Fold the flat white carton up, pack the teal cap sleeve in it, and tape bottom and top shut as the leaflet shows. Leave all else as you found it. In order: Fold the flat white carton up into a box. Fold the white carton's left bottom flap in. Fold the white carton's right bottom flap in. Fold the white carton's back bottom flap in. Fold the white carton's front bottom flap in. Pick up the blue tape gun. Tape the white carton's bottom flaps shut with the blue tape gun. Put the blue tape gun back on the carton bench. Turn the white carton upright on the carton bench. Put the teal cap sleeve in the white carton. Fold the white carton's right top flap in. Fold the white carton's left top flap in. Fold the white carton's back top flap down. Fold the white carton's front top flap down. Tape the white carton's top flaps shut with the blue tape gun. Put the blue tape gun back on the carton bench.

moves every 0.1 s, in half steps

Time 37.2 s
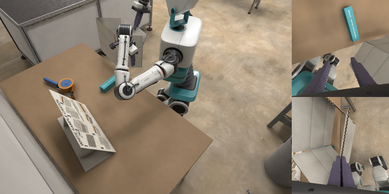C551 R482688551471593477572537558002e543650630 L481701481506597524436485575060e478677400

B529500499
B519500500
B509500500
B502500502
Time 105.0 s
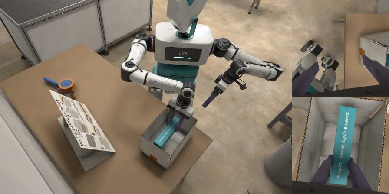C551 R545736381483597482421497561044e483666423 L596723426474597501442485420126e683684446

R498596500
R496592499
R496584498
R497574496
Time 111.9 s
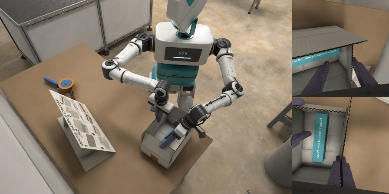C551 R526733394498600500420498560003e458672432 L528734362454588491451466420064e620690413

L527534522513504490500
L526538521514504488500
L522546517516506486500
L517550512516506486500
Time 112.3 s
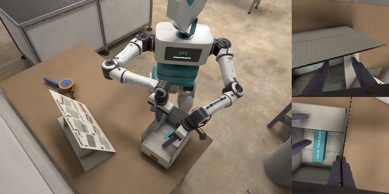C551 R526733394498600500420498560003e458672432 L532739366459591499446475419064e619691413

L509552509513504490500
L503550504509502491500
L498546498
L497538496
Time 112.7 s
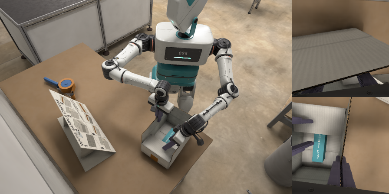C551 R526733394498600500420498560003e458672432 L534749368465593508443485419064e614693414

L498526498
hold
hold
hold
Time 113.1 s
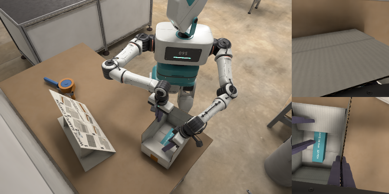C551 R526733394498600500420498560003e458672432 L534752367465593507443485419064e613694414

L498478500502500498540
L500446502502500496540
L514422514497500494540e521456491
L532412530491500491540
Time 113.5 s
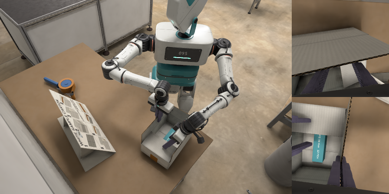C551 R526733394498600500421498561003e458672432 L534744368466594507443486419064e615688413

L534404533493500493540
L525400527501502496539
L524406535504502497500
L534418551506502497500
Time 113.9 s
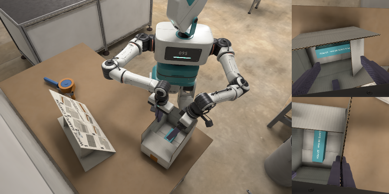C551 R526733394498600500421498561003e459672432 L542721376471596504442486420127e623679412

L550442565504502497500e556482505
L560468570e571494509
L558494566500500502500
L547514556498498504500
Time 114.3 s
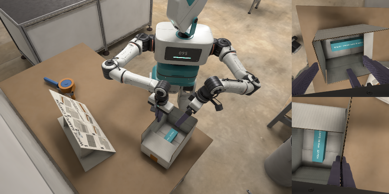C551 R526733394498600500421498561003e458672432 L554713390472596504441487420128e638678414

L528536536498498504500
L507550511499500504500
L490542487500500502500
L477524471498500502500
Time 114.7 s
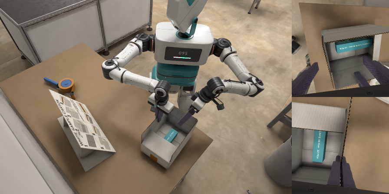C551 R526733394498600500421498561003e458672432 L557721394469595502443483420128e645685417

L472510468498500504500
L472504466496498503500
L474506466494498503500
L474512466493498505500
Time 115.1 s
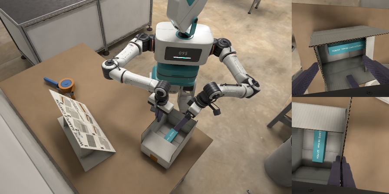C551 R526733394498600500421498561003e458672432 L551723387468595500444481420128e639685415

L476518469493498507500
L477524471493498507500
L477528471493498505500
L478532469493498505500
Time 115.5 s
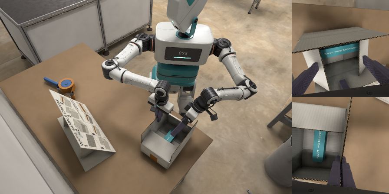C551 R526733394498600500421498561003e458672432 L547726381464593496445476420128e636687415

L475538471498498502500
L475540473502500498500
L476544481509504491500
L481548490518506484500
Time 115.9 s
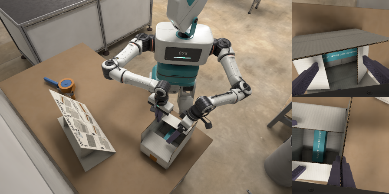C551 R526733394498600500421498562003e458672432 L542734375466594497445478420128e628689414

L488544497522508483500
L494542501522508483500
L498544504516506486500
L498544504511504491500
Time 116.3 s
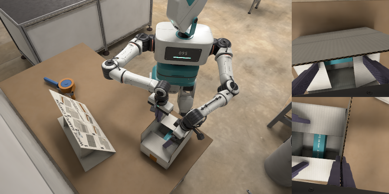C551 R526733394498600500421498561003e459672432 L540743375480597516438501422127e611687413

L500532502507502495500
L500516502
hold
hold
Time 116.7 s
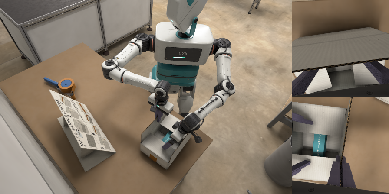C551 R526733394498600500421498561003e458672432 L540747375483597519437504422128e607687414

R500500500500500500500
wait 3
R500500500500500500540
R500500500500500500540
R500500500500500500540
R500500500500500500540
R500500500500500500540
R500500500500500500540
R500500500500500500540
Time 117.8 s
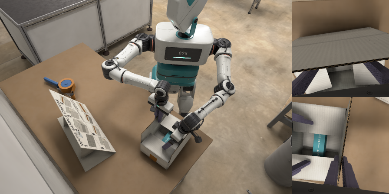C551 R526733394498600500421498562022e458672432 L540747375483597519437504422128e607687414

R500500498500500500540
R500500498500500500540
R500502500500500500540
R500502500500500500540
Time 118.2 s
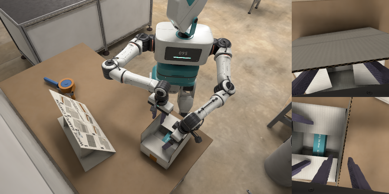C551 R526733394498600500421498562051e459672432 L540747375483597519437504422128e607687414

R498500500500500500539
hold
R500500498
R498486502
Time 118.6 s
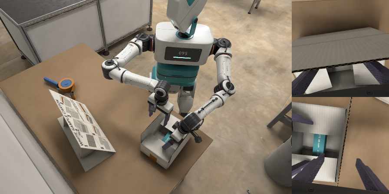C551 R526733394498600500421498562090e458672432 L540747375483597519437504422128e607687414

R491446507
R483424510498492500500
R477442503492474499500
R474470495484454498500
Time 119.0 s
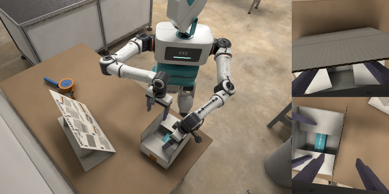C551 R523720395498600497416500554090e455667435 L540747375483597519437504422128e607687414

R471490486478440497500
R470500484476432499500
R470502484474430499500
R472502484474430497500
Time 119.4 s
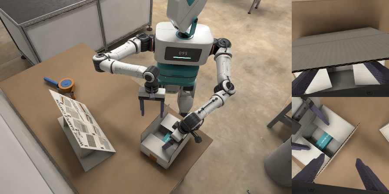C551 R516719394506598480400508506090e445669443 L540747375483597519437504422128e608687414

R472502484474430497500
R472502484474430497500
R471502486474430499500
R473504489474430499500
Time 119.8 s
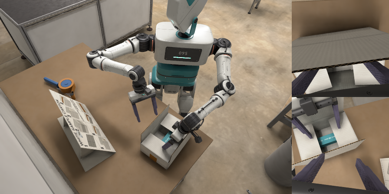C551 R510720392520593469409507459090e434675456 L540747375483597519437504422128e608687414

R475506489476432497500e469516553
R486514484480444497500e482512534
R509532477488468498500
R532540468496488501500
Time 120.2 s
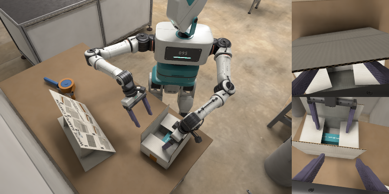C551 R505724388537587467437498422090e430678462 L540747375483597519437504422128e608687414

R545524459
R552514456
R552520458
R549534460
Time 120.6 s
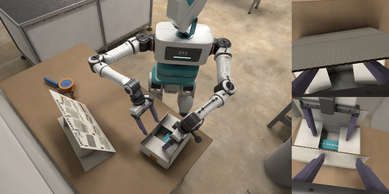C551 R514728381537587468438497422090e437680451 L540747375483597519437504422128e608687414

R543548465
R534556474
R520560484
R509558493500500500500
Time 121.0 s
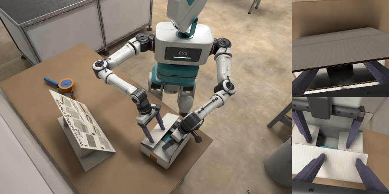C551 R523738374538586467438497422090e443685445 L540747375483597519437504422128e608687414

R502552500
R498544502
R498528504
hold
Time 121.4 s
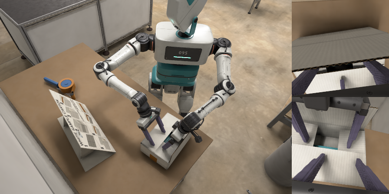C551 R524743373539586466438497422090e443687445 L540747375483597519437504422128e608687414

hold
L513466508498488504460
L527428513493474509460
L536410519493466511460
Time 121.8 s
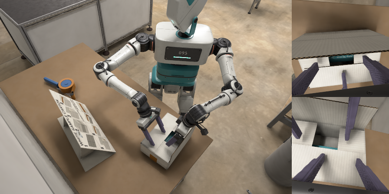C551 R524743373539586466438497422090e443687445 L544737377477597512448498415128e617687413

L537408525497458510500
L541408529499446510500
L543416530501436508460e575476510
L542444519507430505460
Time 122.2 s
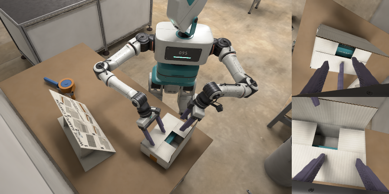C551 R524743373539586466438497422090e443687445 L551718382468595497489493401056e636683414

L540474505510428501473
L539490497512428500500
L539494495512430500500
L539496497510430497500
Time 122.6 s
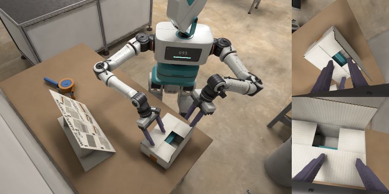C551 R524743373539586466438497422090e443687445 L558715381472595488543501410040e642682416

L537498495510430497500
L531506496510438499500
L527518497508450499500
L514542498504470499500
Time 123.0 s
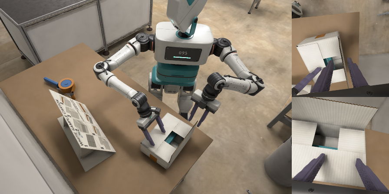C551 R524743373539586466438497422090e443687445 L565717379479596483577505436040e644682416

L500560498
L482550512e498520502
L466528528e486506496
L455518537
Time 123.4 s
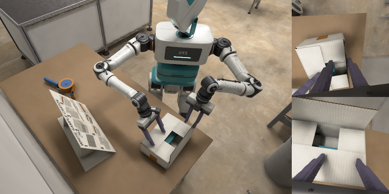C551 R524743373539586466438497422090e443687445 L560726383480596482578504438040e643686417

L451522538
L451534538
L455544535
L464550528
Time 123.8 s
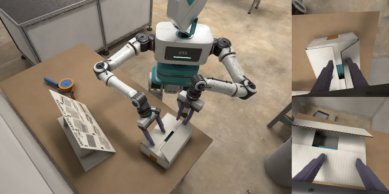C551 R524743373539586466438497422090e443687445 L551732390481596481578504437040e637688415

L473552521
L482552514
L489550507
L494542503
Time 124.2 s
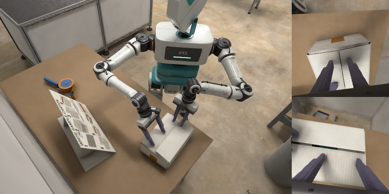C551 R524743373539586466438497422090e443687445 L548742393480596482578504437040e635694416

L496534501
L496520499
hold
hold
R477502519501506504474
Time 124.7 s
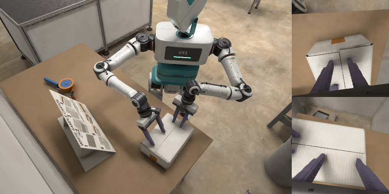C551 R524743373539586466438497422090e443687445 L548743393480596482578504437040e635695416

R453478536501514504500e465478536
R427466549499530504500e448468560
R410470555498544502500
R397486562498554502500
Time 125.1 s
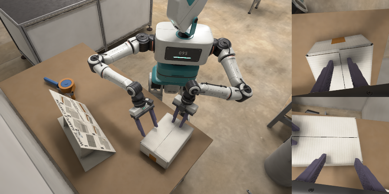C551 R510737383529586458423495437071e433682458 L547743393480596482577505437040e635695416

R389494567498558502500
R385498568498560502500
R381500566500558502500
R377500567500556502500
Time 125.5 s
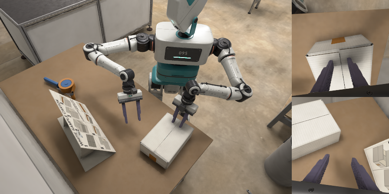C551 R486736396507585448403493476064e423680480 L547743393480596482577505437040e635695416

R376500573500556502500
R376500573498554502500
R378502569498554504500
R379504567500554502500e508482594
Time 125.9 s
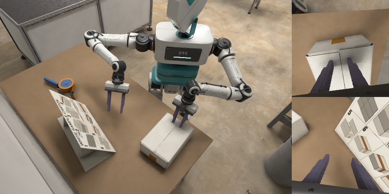C551 R460736411484584448402492518064e421674506 L547743393480596482577505437040e635695416

R381506568500552502500e515486591
R382508570498550502500e521488585
R384510572500550502500e523486573
R382510572499550504500
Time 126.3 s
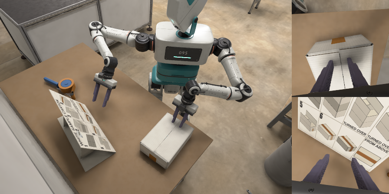C551 R434737425465583456416493554064e426671525 L547743393480596482577505437040e635695416

R382512574499550504500
R386510574498550502500
R388508574498550502500
R390506575498550502500
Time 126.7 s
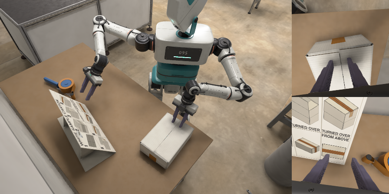C551 R411739438451582469439493579064e431668535 L547743393480596482577505437040e635695416

R389506577498550504500e512500518
R389510579498550504500e507504509
R389514579498550502500e501508504
R393514581498550502500
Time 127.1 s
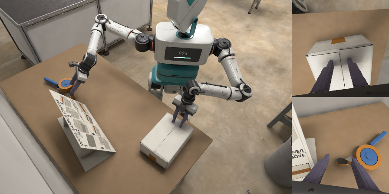C551 R382741457442581491477495597064e433669539 L547743393480596482577505437040e635695416

R399516582500550502500
R404516576499550504500
R406518571498548504500
R411516563498544502500e480516465
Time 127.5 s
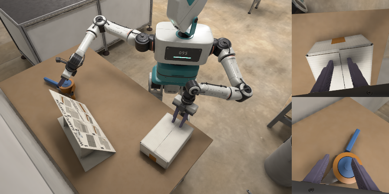C551 R359745474441580512516496599064e430669535 L547743393480596482577505437040e635695416

R419516554498538502500e479518461
R426518545498536502500e478516455
R433516538500532502500
R461510521500520502500
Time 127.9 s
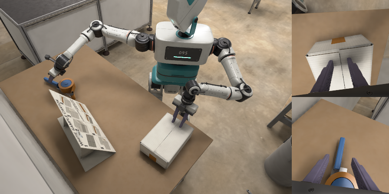C551 R341748485447580527543498590064e426673525 L547743393480596482577505437040e635695416

R487504504
hold
hold
hold
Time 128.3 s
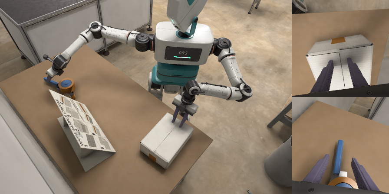C551 R339748486447580529545498589064e425673524 L547743393480596482577505437040e635695416

hold
R501502496
R499502496
R499502496
hold
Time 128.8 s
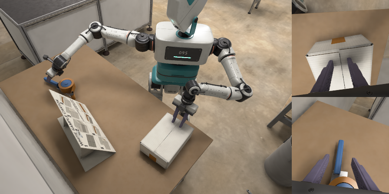C551 R339749486447580529545498589064e425673523 L547743393480596482577505437040e635695416

hold
R492526501
R483550504
R479558505
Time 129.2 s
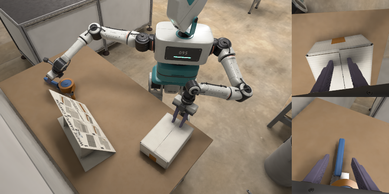C551 R337756486447580529545498589064e424674521 L547743393480596482578505437040e635695416

R481552506502500498500
R485542504
R490536503500500500500
R494532501
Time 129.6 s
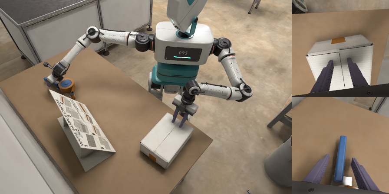C551 R334765488447580530546497589064e423675514 L547743393480596482578505437040e635695416

R496528501
R496518499
hold
hold
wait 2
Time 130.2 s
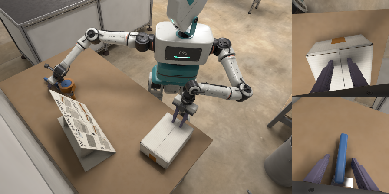C551 R333768488447580529546497589064e422676511 L547743393480596482578505437040e635695416

R500500498500500500460
R500502498500500500460
R500502500500500500460
hold
R500500500500500500460
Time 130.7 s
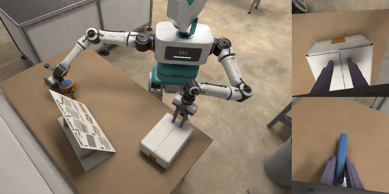C551 R333768488447580529546498589024e422676512 L547743393480596482578505437040e635695416

R500500498500500500476
hold
hold
hold
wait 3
